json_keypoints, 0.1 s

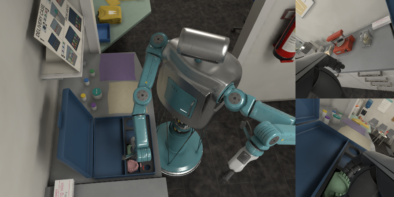R 453 -30 41, 16 -14 -98, -67 -74 0, 60, tips 14 8 124, 21 85 126, 4 82 125. L 329 415 419, 0 0 -100, -100 0 0, 96, tips 15 12 123, 21 -106 124, 4 -106 125. Base. Camera 827 399 1454, -40 -36 -84, -71 70 4
{"right": {"points": [433.5, -12.9, 158.2, 479.6, 0.0, 41.1, 425.7, -59.4, 40.8], "thumb": [13.9, 8.3, 124.4], "index": [20.6, 85.4, 125.5], "middle": [3.6, 81.7, 125.1]}, "left": {"points": [329.3, 415.5, 539.0, 271.3, 415.5, 419.0, 387.3, 415.5, 419.0], "thumb": [15.1, 12.0, 123.1], "index": [21.2, -105.6, 124.2], "middle": [4.1, -106.2, 125.3]}, "base": [0.0, 0.0, 0.000]}

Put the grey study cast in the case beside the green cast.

{"right": {"points": [433.5, -12.9, 166.2, 481.4, 1.9, 49.2, 423.9, -61.3, 48.8], "thumb": [14.8, 5.8, 124.4], "index": [20.6, 86.4, 125.5], "middle": [3.6, 85.9, 125.1]}}
